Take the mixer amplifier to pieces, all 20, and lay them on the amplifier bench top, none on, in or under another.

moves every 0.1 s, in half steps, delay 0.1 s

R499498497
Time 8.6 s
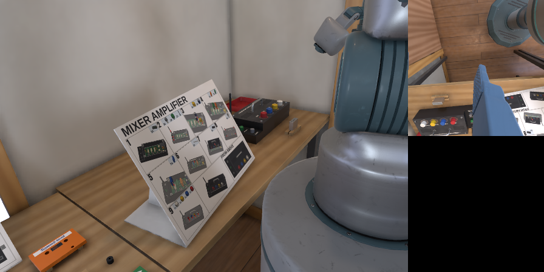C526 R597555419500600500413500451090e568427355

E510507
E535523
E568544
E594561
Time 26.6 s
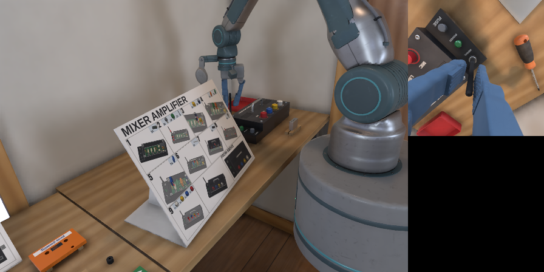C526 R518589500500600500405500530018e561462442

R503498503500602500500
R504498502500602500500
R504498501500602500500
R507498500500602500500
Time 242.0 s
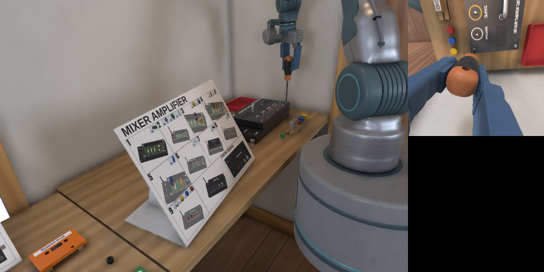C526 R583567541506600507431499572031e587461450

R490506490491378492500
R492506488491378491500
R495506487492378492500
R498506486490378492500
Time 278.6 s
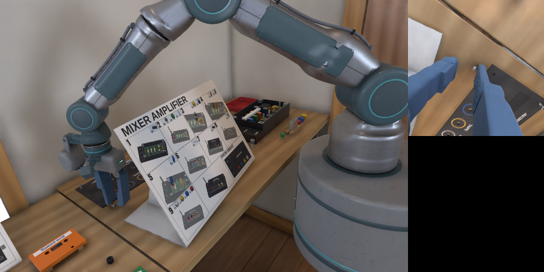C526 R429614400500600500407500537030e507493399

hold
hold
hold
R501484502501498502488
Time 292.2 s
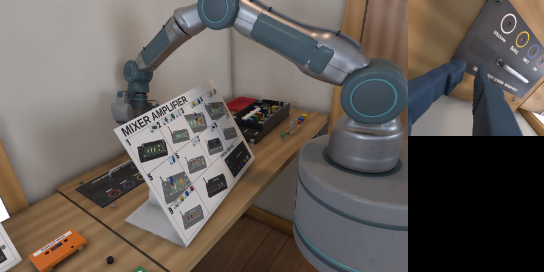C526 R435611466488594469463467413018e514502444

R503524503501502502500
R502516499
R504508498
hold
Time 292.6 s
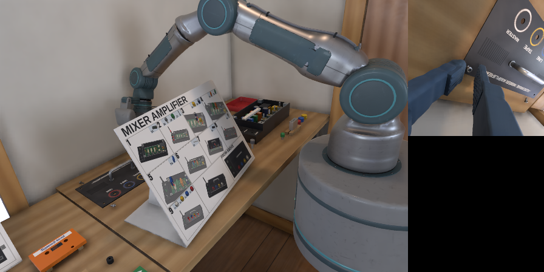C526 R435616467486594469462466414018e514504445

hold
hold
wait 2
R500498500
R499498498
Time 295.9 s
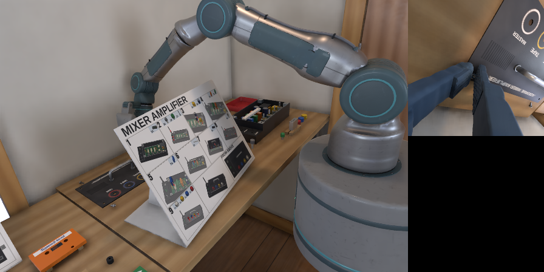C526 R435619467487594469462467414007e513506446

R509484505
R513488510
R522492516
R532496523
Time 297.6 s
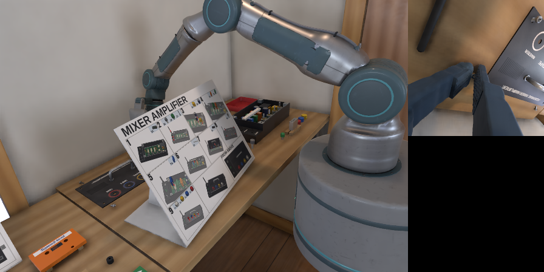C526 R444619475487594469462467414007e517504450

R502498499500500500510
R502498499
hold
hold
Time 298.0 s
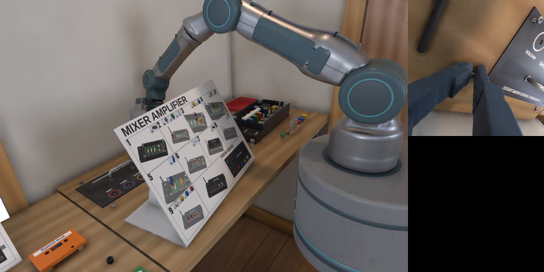C526 R444619475487594469462467414017e517503450

hold
hold
hold
hold
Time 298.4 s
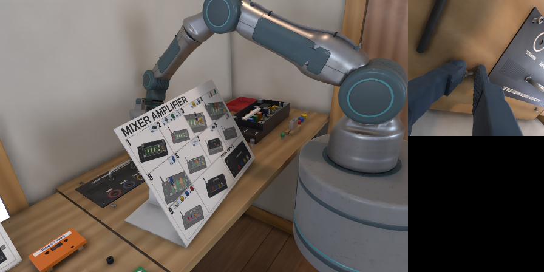C526 R444620475487594469462467414017e517504450

hold
R501482497
R501466493500500500504
R507448486
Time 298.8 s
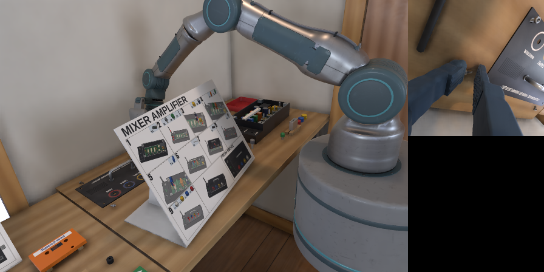C526 R444616474487594469462467414017e518502449

R514440476
R531450451500500500497
R546468425
R551488412
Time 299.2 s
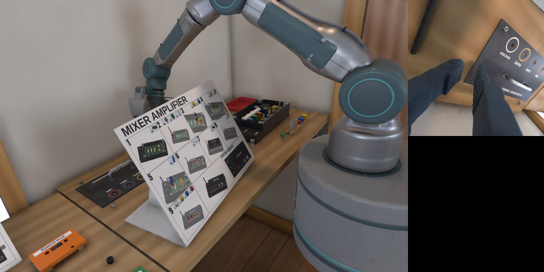C526 R450607464486594470462467414021e523489443

R549504413500498500500
R540520428
R531526447
R518530472
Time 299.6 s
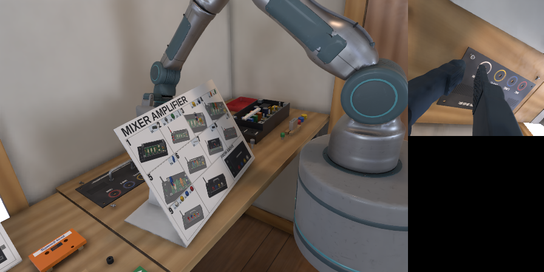C526 R458611449487594470462467413018e525482436

R509528490
R503522497
R504516498
hold
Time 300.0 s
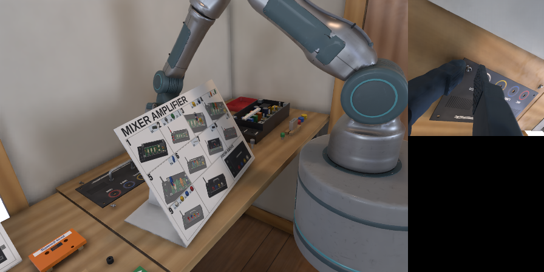C526 R459616447487594469462467414018e523484436

hold
hold
R503502501500500500495
R504508500
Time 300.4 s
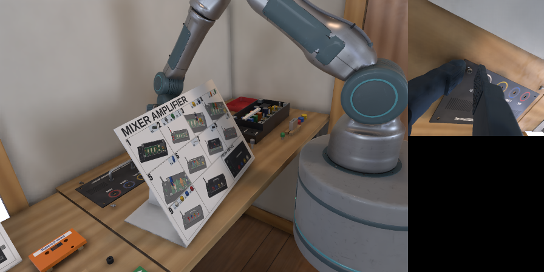C526 R459617448487594469462467414018e523484437

R504510500
R504506498500500500497
R502504499
R502504499
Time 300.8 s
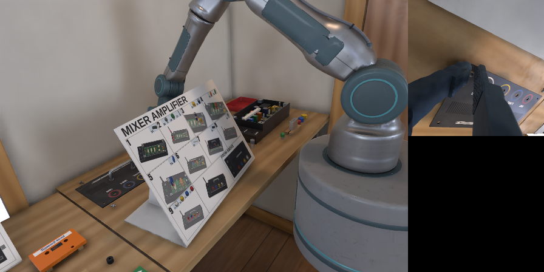C526 R460618448487594469462467414010e523485437

R502506499
R502506499
R501506497
R501506497500500500503
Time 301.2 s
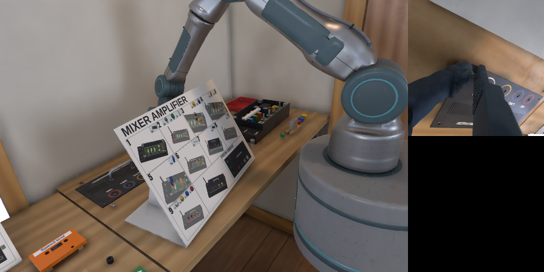C526 R460619448487594470462467414009e522486437

R500506496500500500503
R500504496500500500503
R501504497500500500497
hold
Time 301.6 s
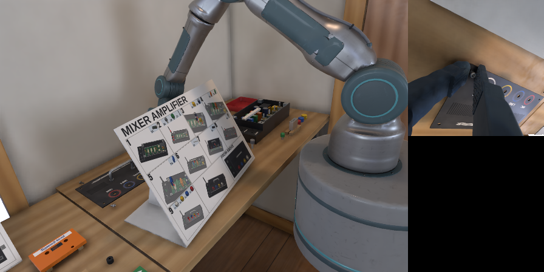C526 R460619448487594470462467413012e522486437

hold
R501502497
R501498497
R501494497
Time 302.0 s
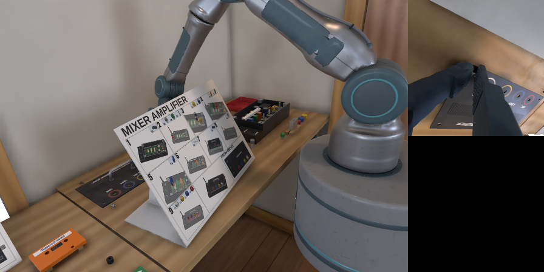C526 R459619448487594470462467414007e522486437

R501490497
R502486499
R505486507
R508488514
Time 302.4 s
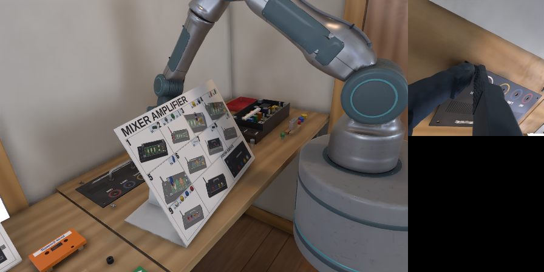C526 R460617448487594470462467413005e523485437

R512492528
R514498537
R516500541
R515500535
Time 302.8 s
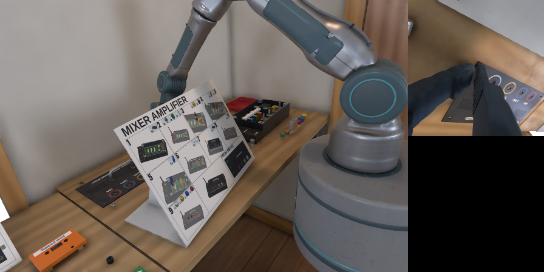C526 R462617455487594470462467413005e525485441

R513502525
R508504514
hold
R503498501
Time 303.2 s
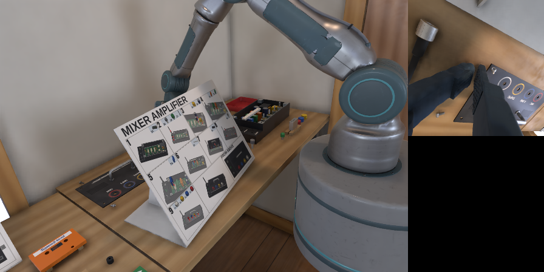C526 R464618459487594470462467414005e525486443

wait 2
R500486500
R501474497502502499517
R498470486513506494500
R496474471524508489500
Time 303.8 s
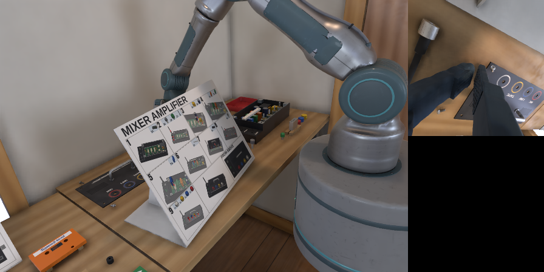C526 R464615459487595471461469414008e527483440

R490482459531510486500
R487494455532512483500
R488504463527512486500
R490510478520508491500
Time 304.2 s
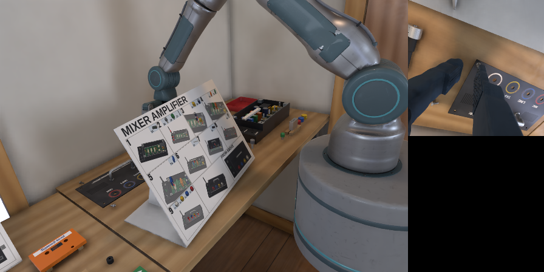C526 R461613450497600493452492413022e523479427

R496512489510504494500
R500514496
R502514499
R504512500
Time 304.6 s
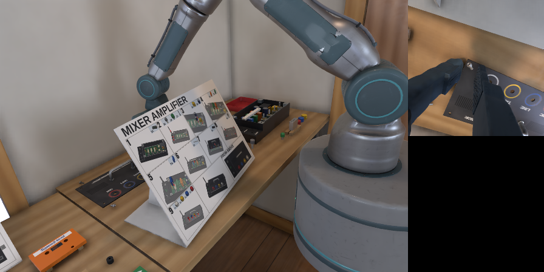C526 R460616448500600500449500414022e520482425

R504506502
R506504506
R507500508
R510498508
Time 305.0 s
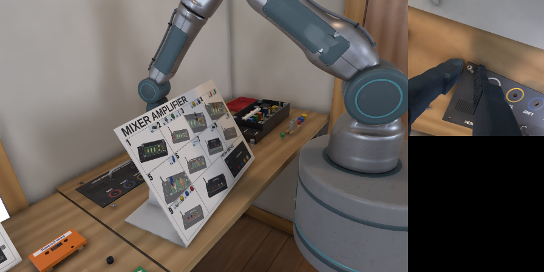C526 R460618449500600500449500414022e520482426

R508496509
R509498511
R509498511
R509498511
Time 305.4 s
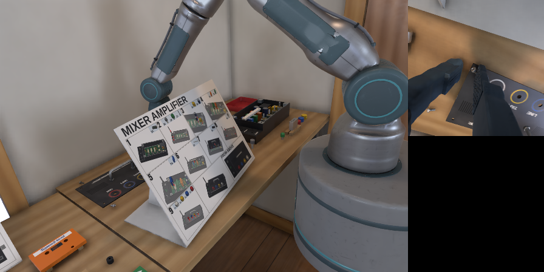C526 R462618451500600500449500414022e521482427

R509498511
R510498513
R511500515
R511502515
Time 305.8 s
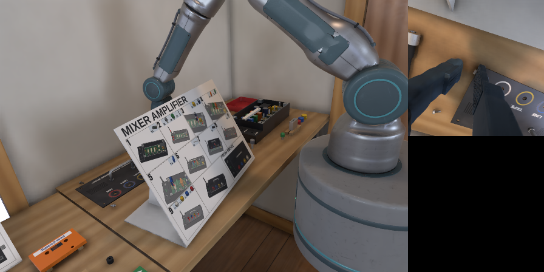C526 R463618454500600500449500414022e522482429

R510502513
R509500511
R509498511
R510498513
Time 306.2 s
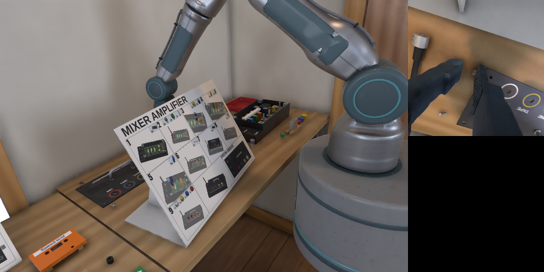C526 R465618456500600500449500414022e522482430

hold
hold
R501490497
R501478495
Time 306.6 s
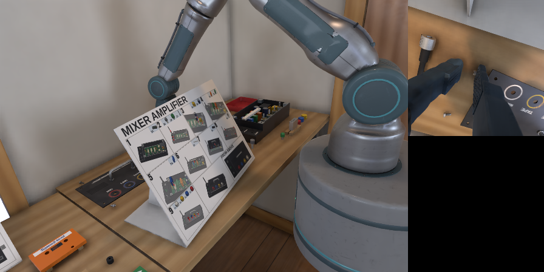C526 R465618458500600500449500414022e523482431

R500466493
R499462494
R501474497
R502488499
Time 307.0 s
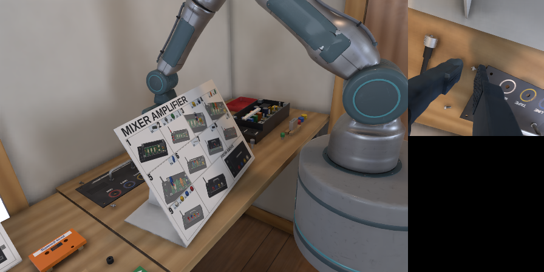C526 R465612456500600500449500414022e525478429

hold
hold
R512492509
R524484521500502500500
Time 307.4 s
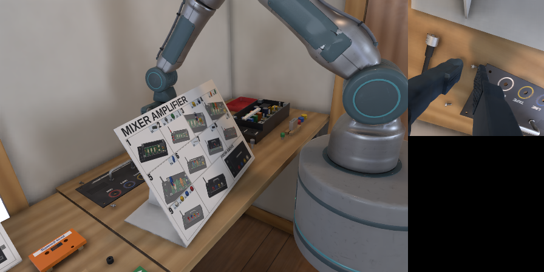C526 R466611457500600500449500414022e526478429

R538474538499506498500
R548470550497514495500
R559466565493522493500
R566466574489530491500
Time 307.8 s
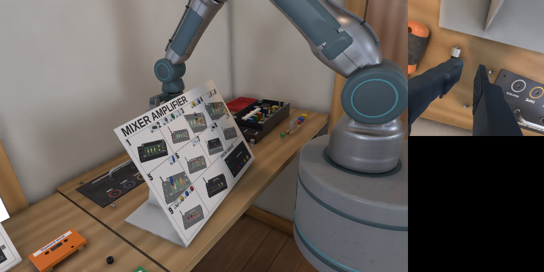C526 R475606467503600497441499419022e532475434

R565466579486536488500
R564468577485538489500
R565474574483540488500
R567478572481544488500
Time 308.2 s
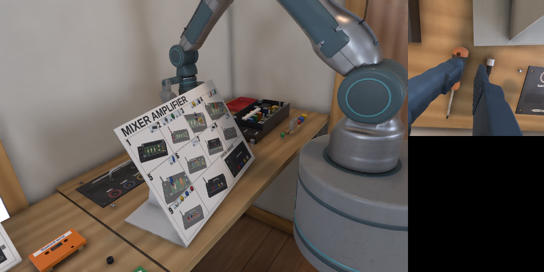C526 R489599484508598484421496439022e539476445

R567480570480546490500
R569478569479548491500
R573478567476550494500
R577480565476552496500
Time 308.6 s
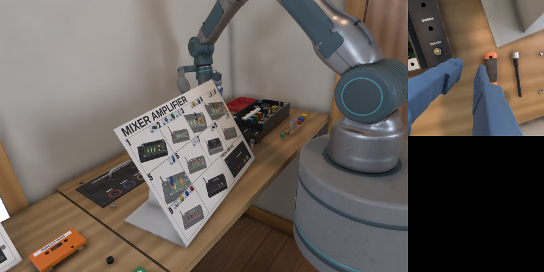C526 R504595499504594465404494472022e548480459

R579482561475552500500
R582484554473554502500
R585488548473556505500
R587492544474556508500
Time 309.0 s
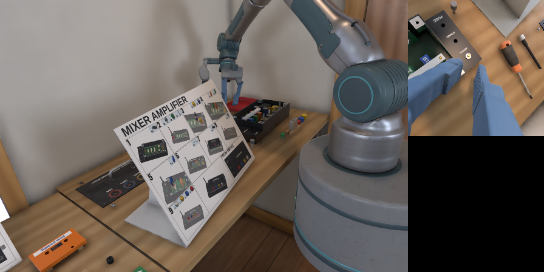C526 R521592512485585449401491514022e562485471

R585494535475556510500
R581500530478554512500
R566506520483544513500
R550512513487532511500
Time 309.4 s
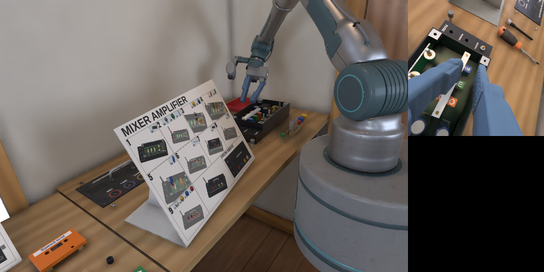C526 R538592519457573447415488552022e579488478

R526518503492518506500
R511520499
R503512498
R501502497502500499500
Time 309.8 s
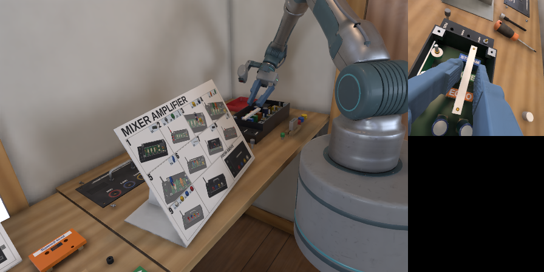C526 R542596520451570448420488559022e583490481

R501498497
hold
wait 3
R498496497
hold
